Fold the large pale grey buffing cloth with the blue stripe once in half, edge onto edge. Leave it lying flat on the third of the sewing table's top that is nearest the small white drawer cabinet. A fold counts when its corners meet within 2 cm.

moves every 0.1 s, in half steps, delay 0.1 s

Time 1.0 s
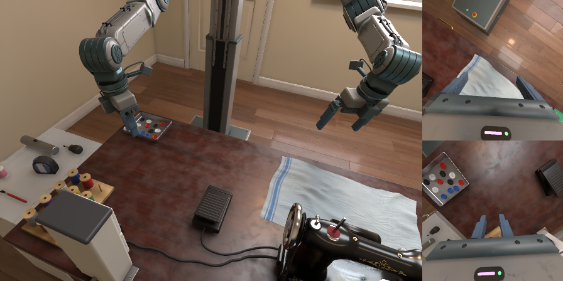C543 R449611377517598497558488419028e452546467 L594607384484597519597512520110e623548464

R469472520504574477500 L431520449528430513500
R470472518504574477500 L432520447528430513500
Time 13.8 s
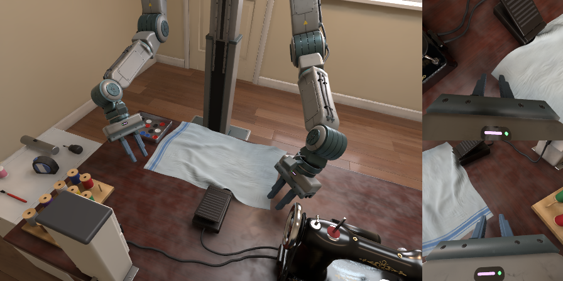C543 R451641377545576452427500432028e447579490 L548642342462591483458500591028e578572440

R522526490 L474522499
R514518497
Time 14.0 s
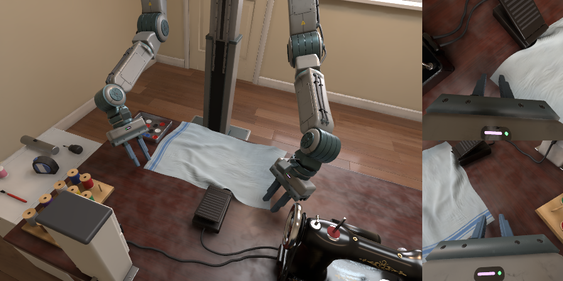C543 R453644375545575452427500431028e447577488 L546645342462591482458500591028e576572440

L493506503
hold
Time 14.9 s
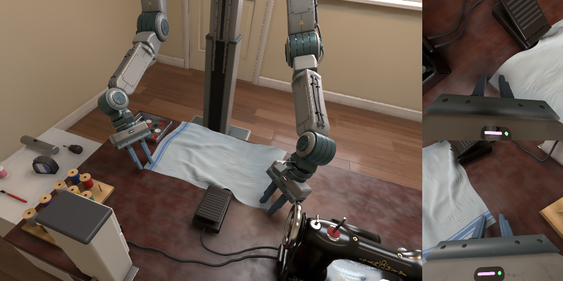C543 R455646375545575452427500431028e448576486 L545647342462591482457500590028e574571439

R499500503500500500493 L499504503500500500493
R501498504 L498502505
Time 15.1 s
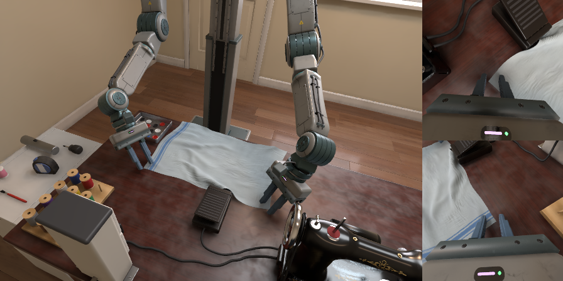C543 R455646375545575452427500431028e447576486 L545647342462590482457500590028e574571439

R505498507500500500486 L497502510500500500486
R507498508 L496502512
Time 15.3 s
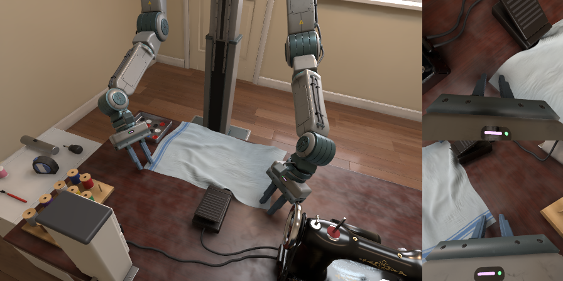C543 R455646375545575452427500431028e447576486 L544647342462590482457500590028e574571439

R508498510500500500486 L495502515500500500474
R505498509 L494502513
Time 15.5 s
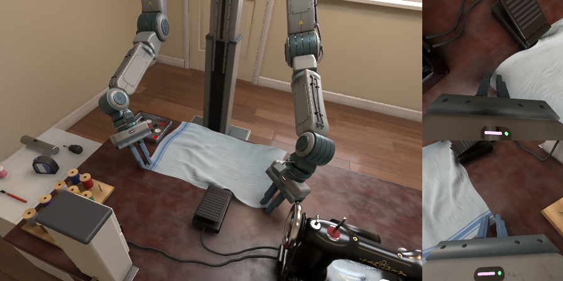C543 R455646376545575452427500431014e448576487 L544647342461590482457500590014e574572439

R505500509 L494502513
R505500509 L494504513
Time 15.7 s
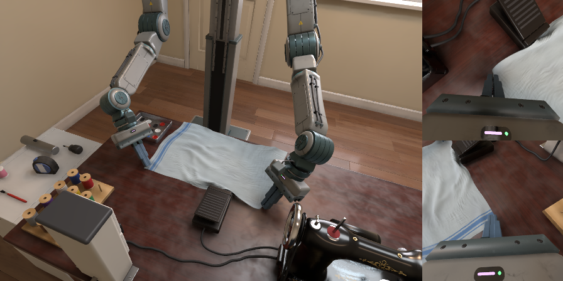C543 R456646376545575452427500431000e449577487 L544647343461590481457500590002e574572440

R505500509 L494504513
R505500507
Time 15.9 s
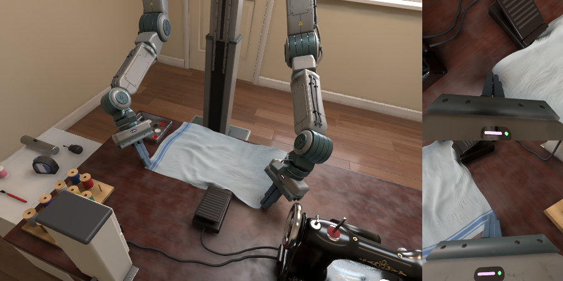C543 R456646377545575452427500431000e449577488 L543647344461590481457501590002e574573441

R502502506
hold
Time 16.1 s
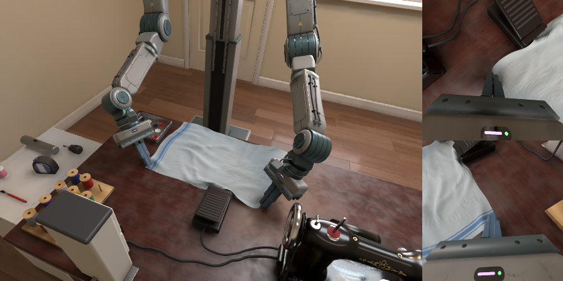C543 R457646377545575452427500431000e450577488 L543647344461590481457501590002e574573442

hold
hold
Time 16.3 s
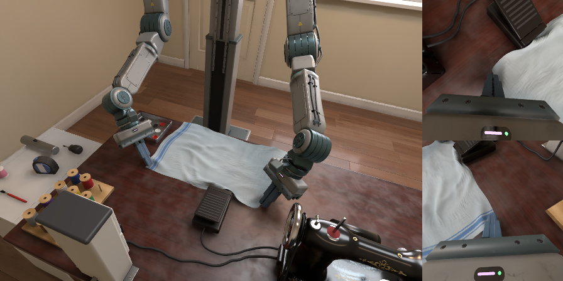C543 R457646377545575452427500431000e450577488 L543647344461590481457501590002e574573442

R497486503500500500528
R491474505
R479468508499498498500
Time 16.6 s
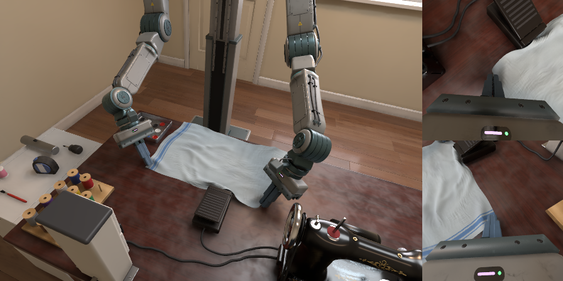C543 R457646378545575452427500431000e450578489 L543647344461590481457501590002e574573442

R470472511 L500504506
R466480513499496496500
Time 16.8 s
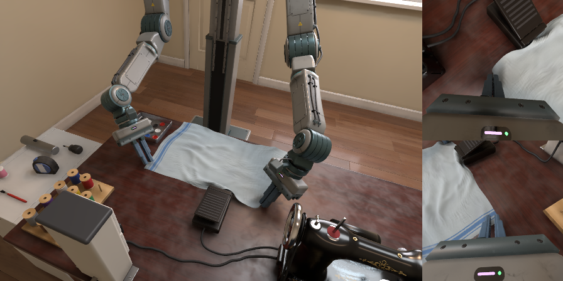C543 R456644378545575452427500431019e450578490 L543647344461590481457501591002e574573442

R468484512
hold
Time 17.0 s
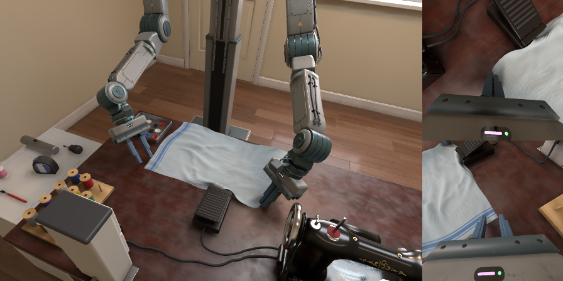C543 R453642379546575452428500431028e448579491 L543647344461590481457501591002e574573442

hold
R495496504
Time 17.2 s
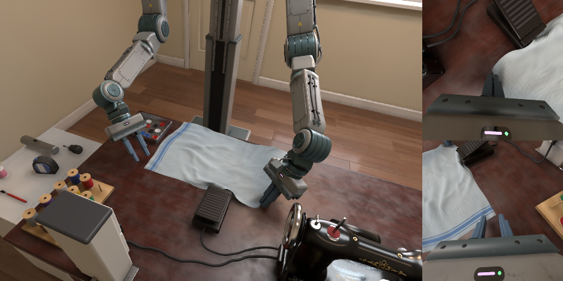C543 R451641379547574452428501430028e447579491 L543647344461590481457501590002e574573442

hold
hold
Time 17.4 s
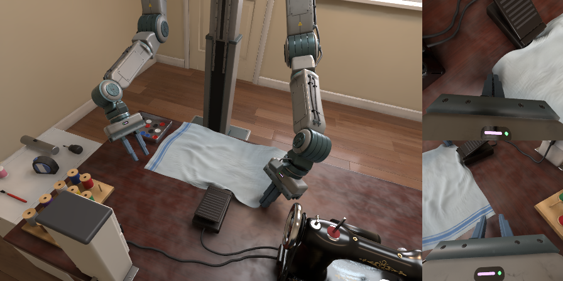C543 R451641380547574452428501430028e447579491 L543647344461590481457501590002e574573442

hold
R512506487
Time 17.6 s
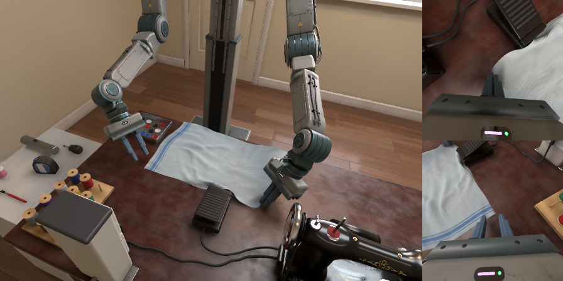C543 R451641380547574452428501430028e446579492 L543647344461590481457501590002e574573442

R524514474501502502500
R530522467
